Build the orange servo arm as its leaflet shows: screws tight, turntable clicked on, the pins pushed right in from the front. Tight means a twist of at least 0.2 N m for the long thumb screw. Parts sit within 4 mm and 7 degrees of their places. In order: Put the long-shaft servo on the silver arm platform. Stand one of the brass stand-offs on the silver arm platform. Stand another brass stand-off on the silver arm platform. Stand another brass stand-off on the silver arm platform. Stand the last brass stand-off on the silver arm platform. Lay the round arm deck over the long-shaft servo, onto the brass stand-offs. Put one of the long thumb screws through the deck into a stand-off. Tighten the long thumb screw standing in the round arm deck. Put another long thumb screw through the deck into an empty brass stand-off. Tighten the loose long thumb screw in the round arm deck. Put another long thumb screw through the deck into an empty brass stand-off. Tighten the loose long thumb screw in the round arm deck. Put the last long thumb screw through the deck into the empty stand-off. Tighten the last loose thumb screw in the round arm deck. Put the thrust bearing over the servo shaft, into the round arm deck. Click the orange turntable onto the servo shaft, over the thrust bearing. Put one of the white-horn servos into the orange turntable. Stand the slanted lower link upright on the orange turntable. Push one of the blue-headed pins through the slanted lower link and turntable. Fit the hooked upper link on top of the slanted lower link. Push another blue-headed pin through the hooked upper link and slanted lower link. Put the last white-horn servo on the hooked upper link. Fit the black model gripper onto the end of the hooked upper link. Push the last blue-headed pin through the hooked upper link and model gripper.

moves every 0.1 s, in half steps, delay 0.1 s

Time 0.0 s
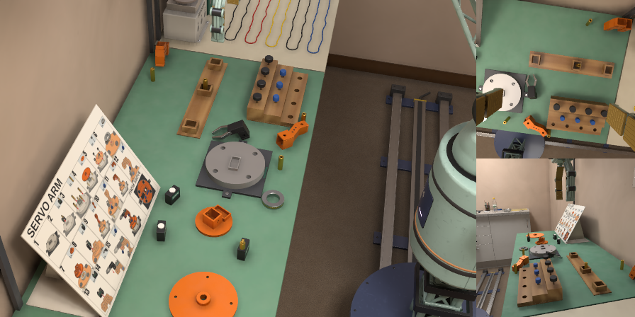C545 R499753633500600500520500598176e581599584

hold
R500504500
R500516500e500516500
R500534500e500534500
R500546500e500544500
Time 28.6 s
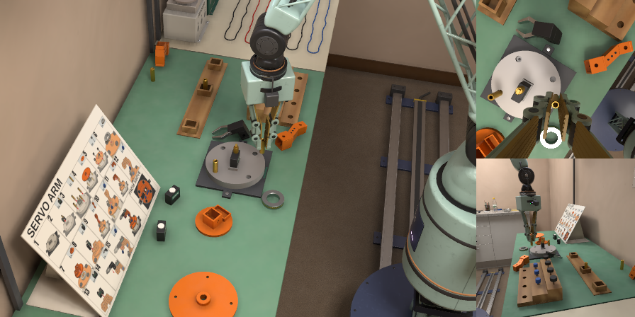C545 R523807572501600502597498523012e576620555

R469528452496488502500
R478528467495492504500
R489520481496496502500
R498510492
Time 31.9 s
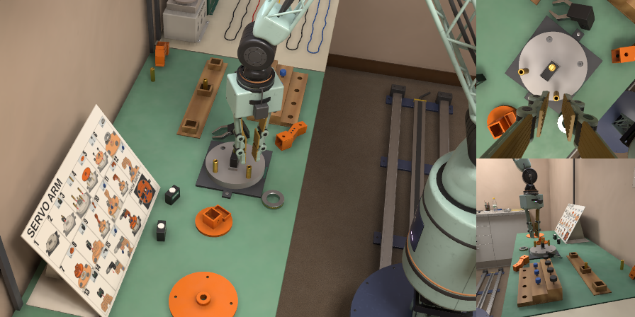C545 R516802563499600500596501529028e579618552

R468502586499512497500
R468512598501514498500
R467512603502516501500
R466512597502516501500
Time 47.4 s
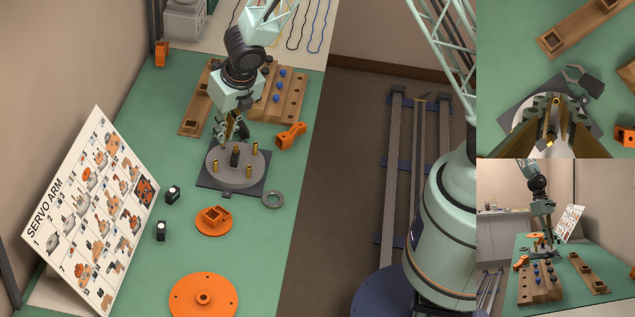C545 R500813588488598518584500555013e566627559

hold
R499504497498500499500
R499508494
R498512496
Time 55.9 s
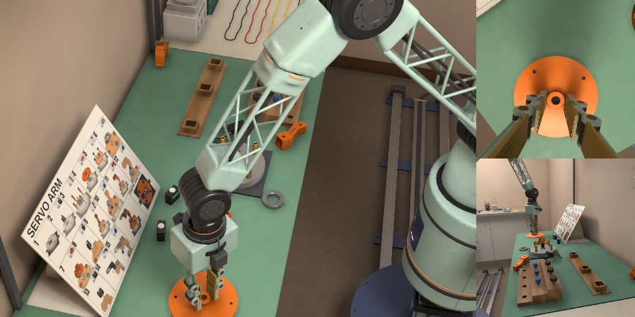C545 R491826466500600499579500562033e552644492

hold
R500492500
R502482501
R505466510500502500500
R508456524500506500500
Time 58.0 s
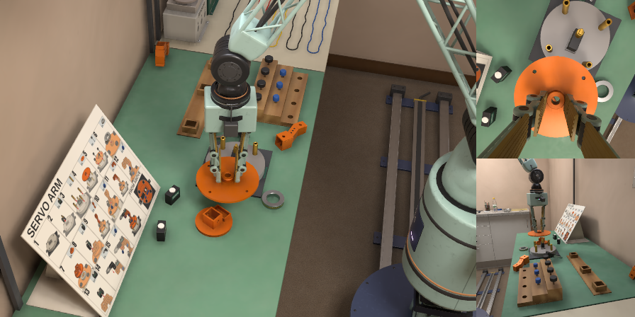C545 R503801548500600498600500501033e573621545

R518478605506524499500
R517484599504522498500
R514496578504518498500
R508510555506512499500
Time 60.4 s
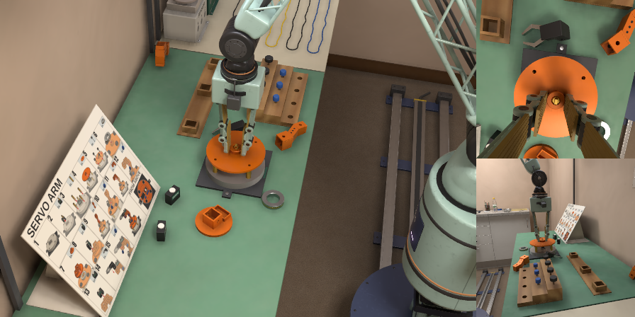C545 R508809574500600500598500479033e569625559

hold
R500502500
R501496498
R501488498
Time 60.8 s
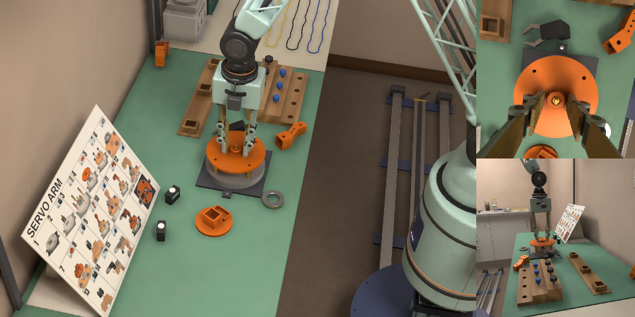C545 R508810574500600499598500479044e569625559

R502476501
R503462507500498500500
R505460515501490498500
R507468526501482498500
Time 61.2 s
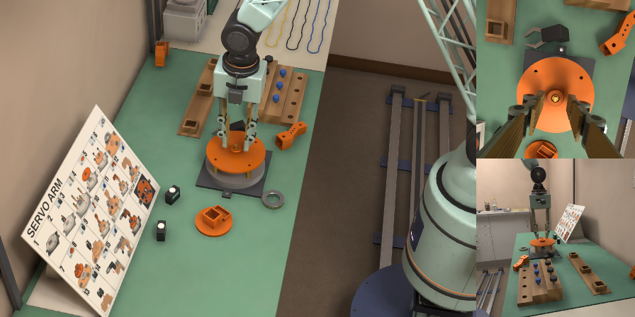C545 R509803575500600500598500483044e574621558

R508484539500476500500
R512496548500470500500
R512504551500466500500
R513506554501466498500
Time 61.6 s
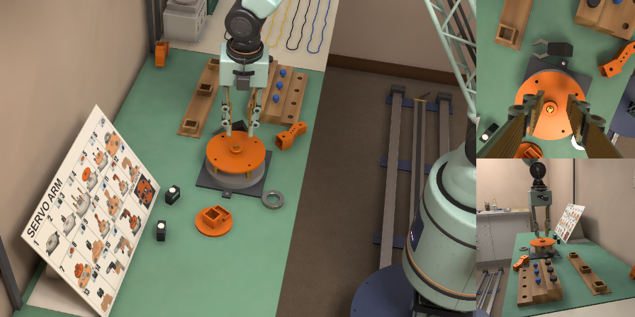C545 R511801585499600499600501505044e577621563

R515506555501466498500
R510506554503466499500
R510504554503466499500
R513504554503464499500
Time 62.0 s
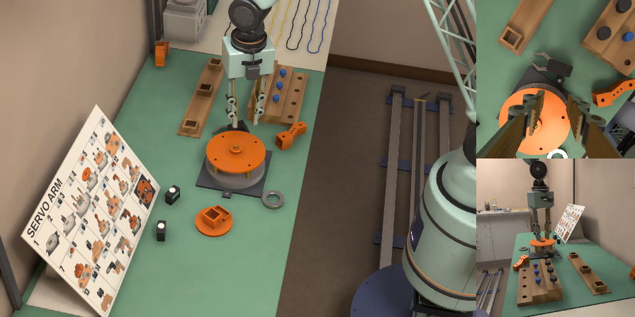C545 R514802596500600499595500531044e578622570

R515504555502464501500
R514504556502466501500
R514504556503466499500
R515506555503466499500
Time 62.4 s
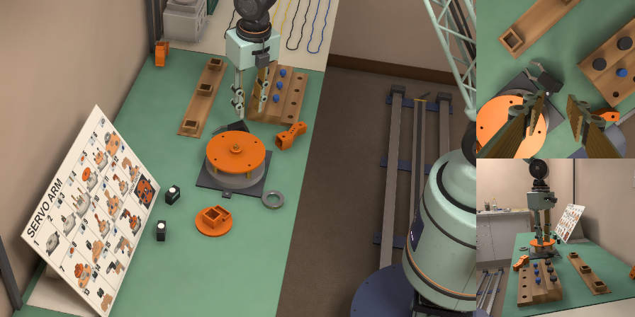C545 R517803609500600498583501555044e579623578

R516504553503466499500
R517506554503466499500
R516506556503466499500
R515506557503466499500
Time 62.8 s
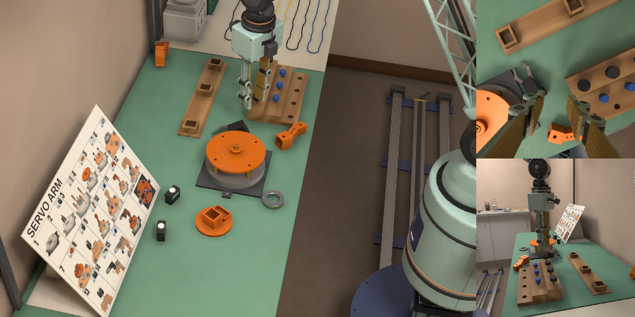C545 R521804620500600499566501575044e581625585

R514504552503468499500
R513504546503470499500
R512504534503476499500
R508504522503486499500
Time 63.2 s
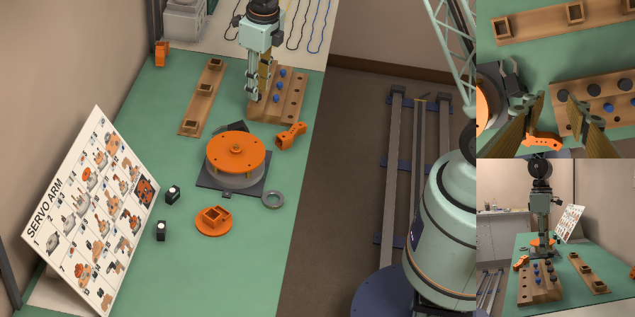C545 R523805630500600499547501588044e582626591

R504500512503494499500
hold
hold
hold
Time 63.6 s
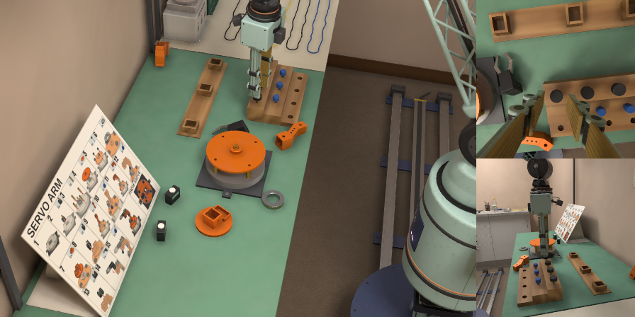C545 R524805632500600500545500590044e582626591

R500510500
R499518502
R498528503
R498530503
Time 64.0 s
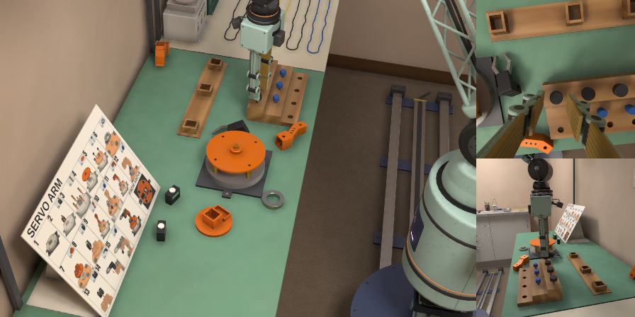C545 R524809632500600500545500589044e580628593

R498522503
R500512500
hold
R500502500
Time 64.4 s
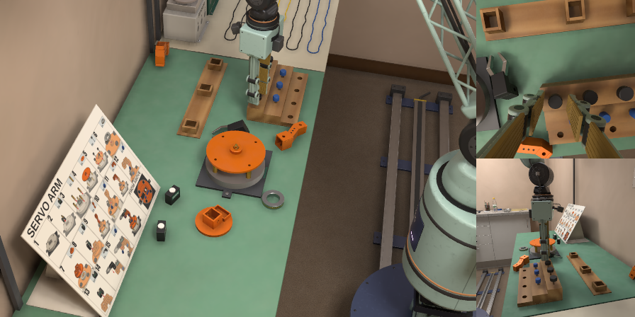C545 R524812632500600500545500589044e578630594

hold
R500500500500500500471
hold
hold
hold
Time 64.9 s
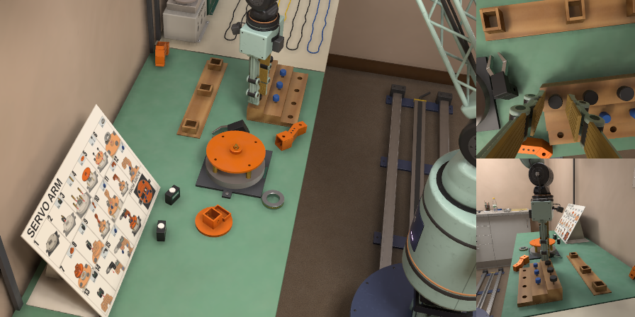C545 R524812632500600500545500589028e578630594

hold
hold
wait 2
R500492500
R500482500
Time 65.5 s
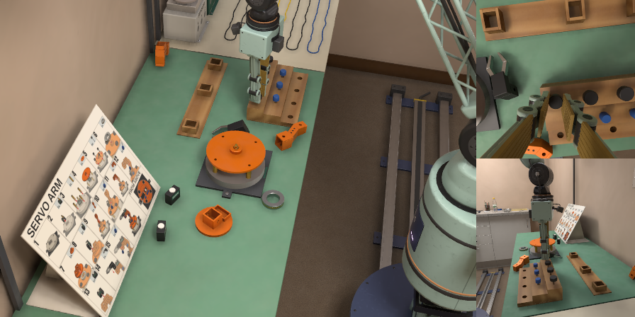C545 R524812632500600500545500589024e578630594

R502466501
R503454502
R503438499500498500500
R498432496500496500500
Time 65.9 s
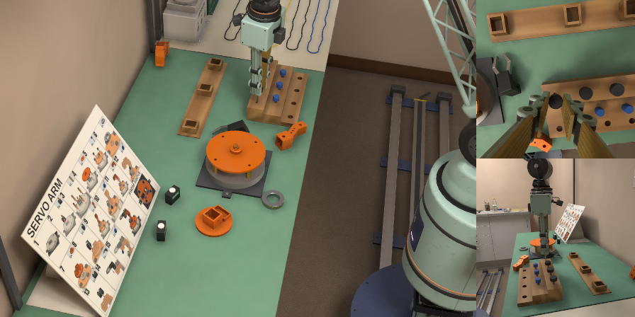C545 R524802633500600500544500590024e584625590

R493442488498490499500
R490458482498482499500
R485476471498474499500
R482486462500468500500
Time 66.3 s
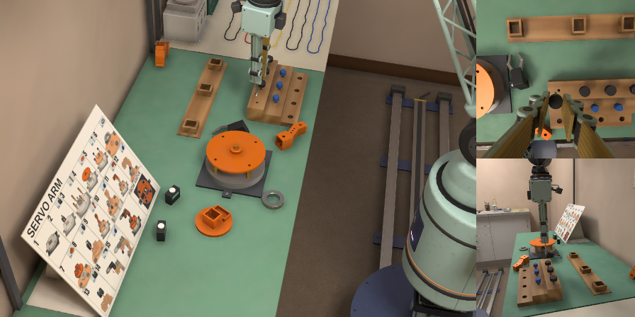C545 R522792629500600500532500595024e588620584

R481496459500464500500
R482496458498462499500
R483498460498464499500
R483498460497464501500
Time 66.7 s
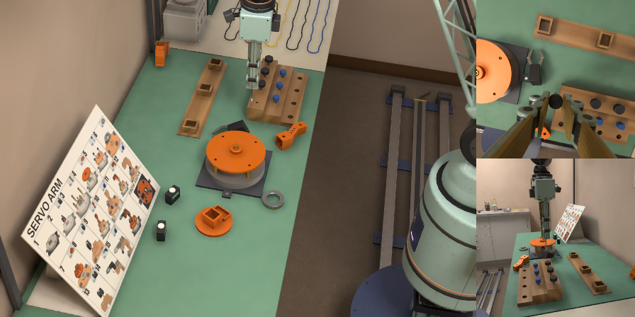C545 R518791620501600501505499600024e586619579

R483498460499462502500
R482496458499462502500
R485496457499464502500
R485496457497464501500
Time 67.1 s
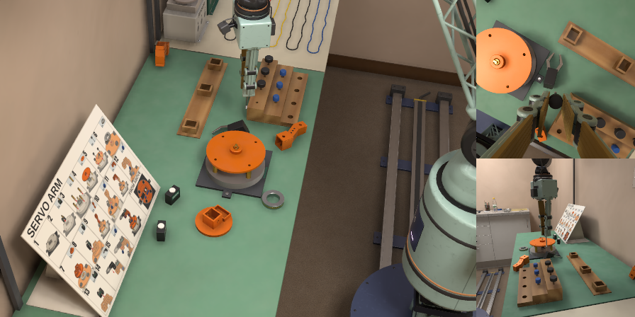C545 R514790610500600501476499597024e585618574

R484496459497464501500
R482496458498462499500
R481498459498462499500
R483498460497464501500
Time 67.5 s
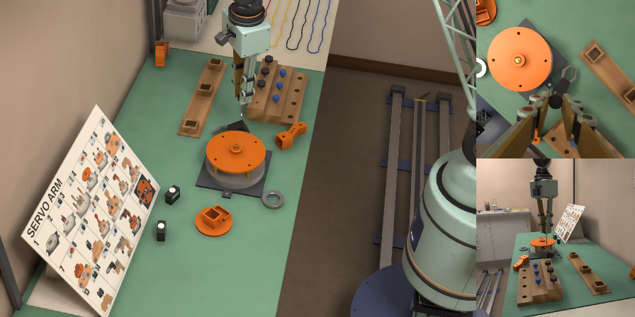C545 R511789601501600501450500586024e584618569

R483498463497464501500
R484498461499464502500
R483500460499464502500
R483498460499462502500
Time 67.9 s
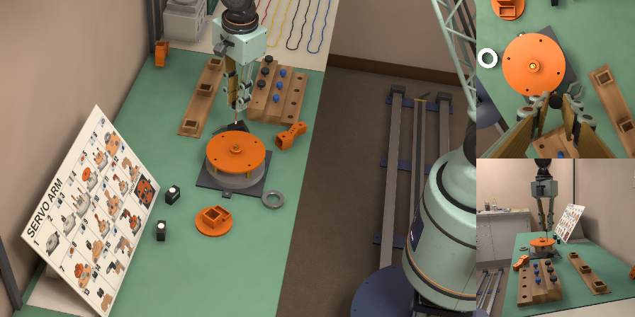C545 R507789593500600501428500569024e582618565

R479498458497462501500
R479500458498464499500
R478500460498464499500
R480498461499464502500
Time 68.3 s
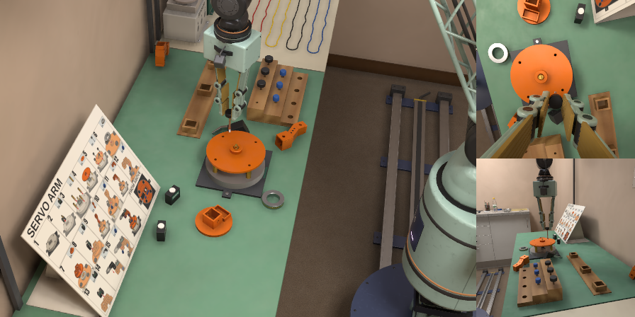C545 R503789584501600501411500546024e580619560

R481498459499464502500
R480498456499462502500
R480500456497462501500
R482498458497464501500
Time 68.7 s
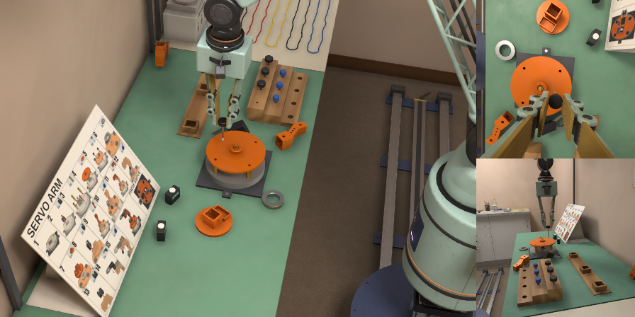C545 R498789575500600501402500519024e578619555

R483500460497466501500
R486502462499468502500
R491510470499474502500
R494516480497482501500
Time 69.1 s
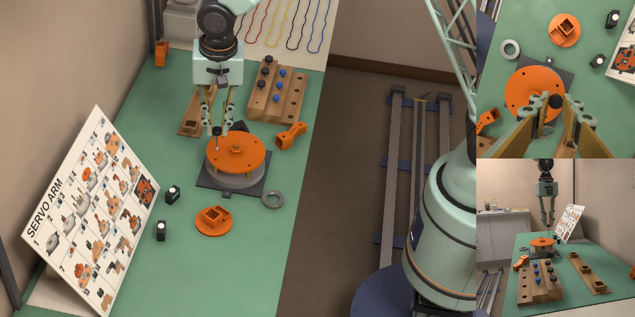C545 R495789567500600501400500495024e576620552

R495520490497490501500
R498518496
hold
R500502500500500500500
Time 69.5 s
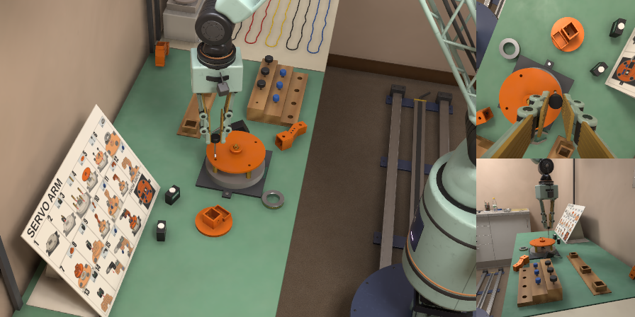C545 R495793566500600500400500490024e573621552

hold
hold
R501502498502498501500
R504506498
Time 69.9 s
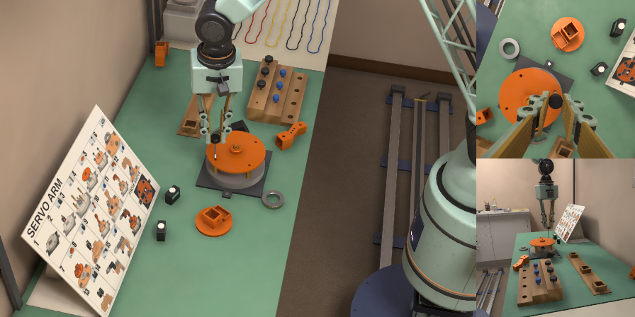C545 R495793566500600500401500490024e573621552

R504510498
R503514499501500503500
R503514499
R502512501
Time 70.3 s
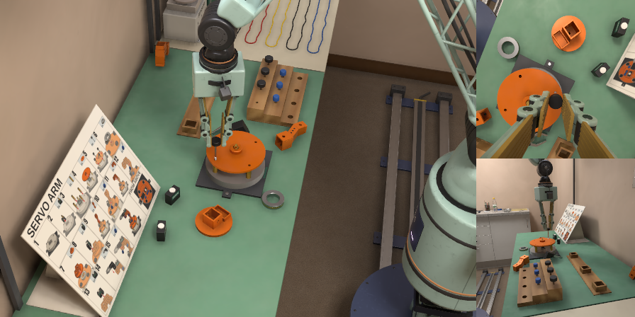C545 R495796565499600501401499489024e572622551

R499510502
R499508502
R500504500
hold
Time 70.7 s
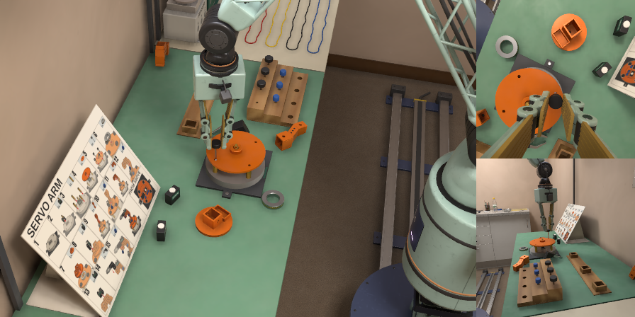C545 R495797565499600501401499489024e571623552

hold
hold
R500510500
R501522498
R500536500
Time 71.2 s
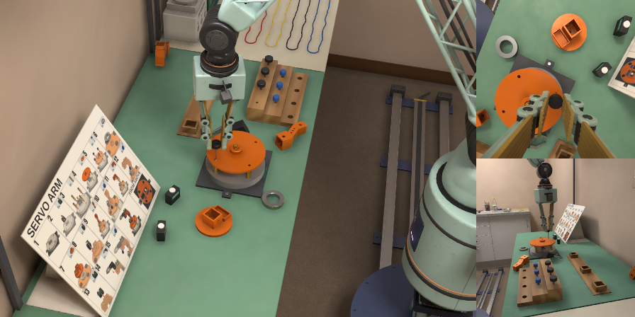C545 R495799565498600501401499489024e570624552

R497542501
R499538502
R500526500
R503514499
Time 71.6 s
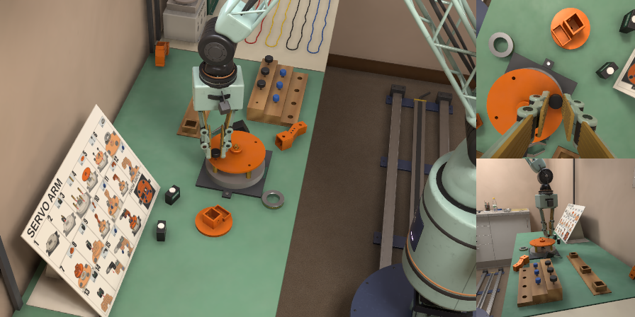C545 R495807565499600501401499489024e564627553

R503508499
R503504499
hold
hold
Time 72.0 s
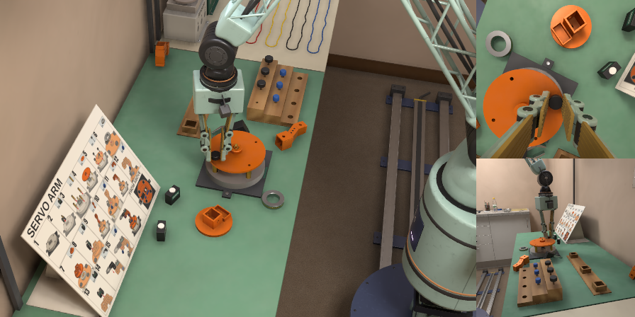C545 R495808566498600501401499489024e564628553

R504502498500532500500
R504502498500566500500
R503502499500580500500
R503502499497580501500
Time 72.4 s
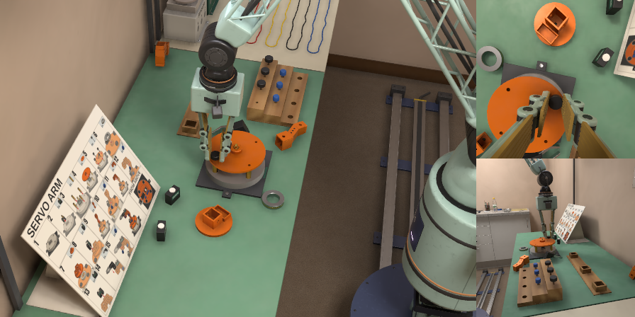C545 R495808565499600502404498528024e563628552

R503504499497580501500
R503504499499580502500
R502504497500580500500
R504504498499580502500
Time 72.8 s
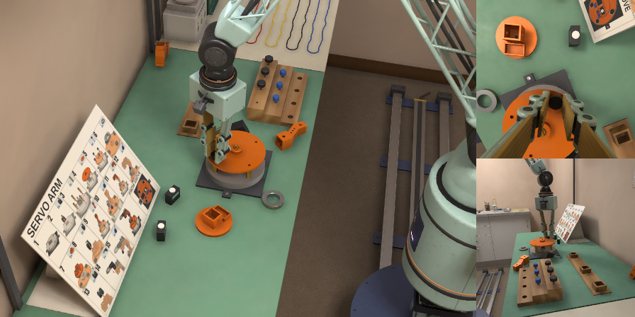C545 R495808565499600502437498578024e563628553

R504504498497580501500
R504504498497582501500
R505504496498580499500
R503504495497580501500
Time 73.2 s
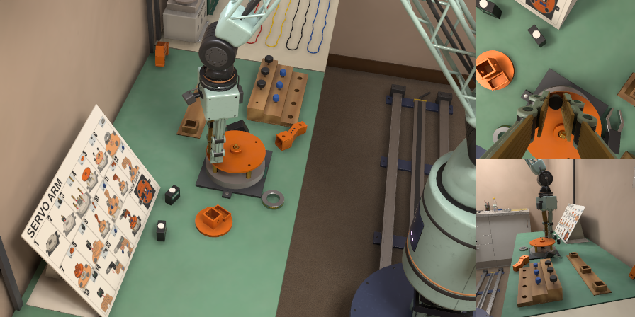C545 R494808566498600502493498600024e564628553

R503502495497580501500
R503502495497580501500
R503502495496580500500
R502502494496580500500
